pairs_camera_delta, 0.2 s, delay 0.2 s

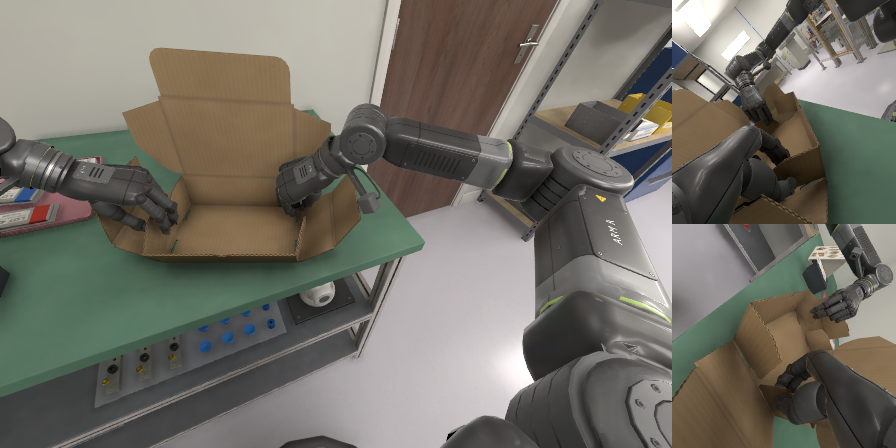R -77 -34 570, -13 33 94, -95 22 -21, 0, tips 15 40 124, 24 54 125, 6 51 125, -10 43 56, -22 42 50. L -313 4 482, 16 58 80, -98 21 4, 14, tips 15 -31 124, 23 -59 126, 6 -61 126, -10 -40 66, -21 -39 59. Base. Head -32 38. Camera 443, 9 -69 -72

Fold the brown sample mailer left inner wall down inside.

R: position x=+0 y=+1 z=+1 rotation rx=+0.0 ry=+0.1 rz=-0.2 thumb thumb_x=+0 thumb_y=+17 thumb_z=-7 index index_x=-2 index_y=-10 index_z=-4 middle middle_x=+0 middle_y=-3 middle_z=-2 ring ring_x=+0 ring_y=+0 ring_z=+0 little little_x=+0 little_y=+0 little_z=+0 | L: position x=+5 y=+7 z=-2 rotation rx=-5.2 ry=-1.0 rz=-2.9 grip=-14 thumb thumb_x=+0 thumb_y=-7 thumb_z=+0 index index_x=+0 index_y=+9 index_z=+0 middle middle_x=+0 middle_y=+10 middle_z=+0 ring ring_x=+0 ring_y=+0 ring_z=+0 little little_x=+0 little_y=+0 little_z=+0 | base forward=+0 left=+0 turn_left=+0.0
